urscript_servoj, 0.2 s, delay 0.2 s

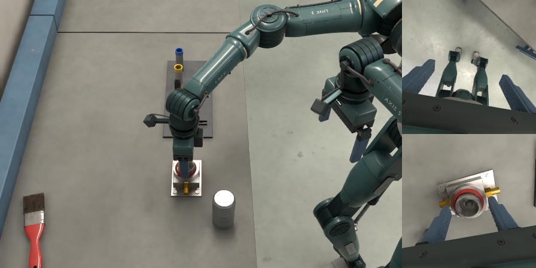R joints 88 20 -102 48 -83 80 -127, 616 -198 69, -1 0 -100, -42 -91 0, 63. L joints 118 25 -88 103 118 -97 81, 369 49 323, 0 0 -100, 0 -100 0, 110. Torso joints 432. Camera 923 644 1191, -25 -61 -75, -92 38 0
servoj([1.5317, 0.3544, -1.7797, 0.8447, -1.4406, 1.3887, -2.2222]) # right
rq_move(109) # right
servoj([2.0570, 0.4278, -1.5277, 1.8060, 2.0617, -1.6973, 1.4204]) # left
rq_move(0) # left
set_torso([0.432])

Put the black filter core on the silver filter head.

servoj([1.6287, 0.5632, -1.7668, 1.0348, -1.4381, 1.4631, -2.2188]) # right
rq_move(162) # right
servoj([2.0568, 0.4286, -1.5277, 1.8060, 2.0615, -1.6973, 1.4197]) # left
